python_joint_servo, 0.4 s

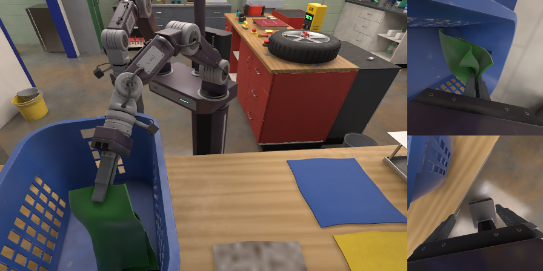R joints -34 29 83 0 67 34, 404 46 1108, 0 0 -100, 0 -100 0, 110. L joints 10 44 68 -50 22 155, 705 376 1166, 70 41 -58, 45 38 81, 6. Torso joints 737. Camera 779 731 1570, -60 -50 -63, -65 76 1
right.servo_j([-0.596, 0.514, 1.453, -0.001, 1.176, 0.595])
right.gripper.move(0.110)
left.servo_j([0.172, 0.773, 1.194, -0.867, 0.387, 2.714])
left.gripper.move(0.006)
torso.move(0.737)

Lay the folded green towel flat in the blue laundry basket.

right.servo_j([-0.595, 0.514, 1.454, -0.001, 1.175, 0.595])
left.servo_j([0.202, 0.725, 1.213, -0.312, 0.481, 2.441])
left.gripper.move(0.005)
